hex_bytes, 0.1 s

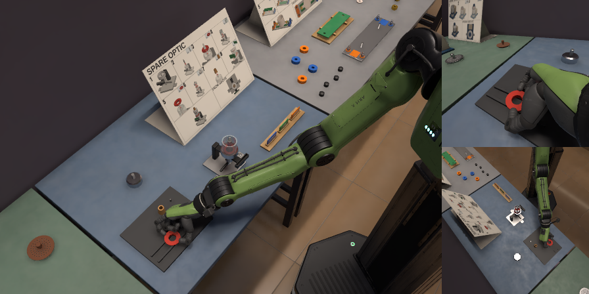R -143 1140 530, -25 79 -56, -92 0 40, 25, tips 16 19 106, 17 75 107, 6 44 69, -10 40 61. Base. Camera 1157, 0 79 61, 100 0 0

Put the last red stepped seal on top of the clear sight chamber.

8048007FA800800800E398008008008008008008008017EE8008017EE800800800
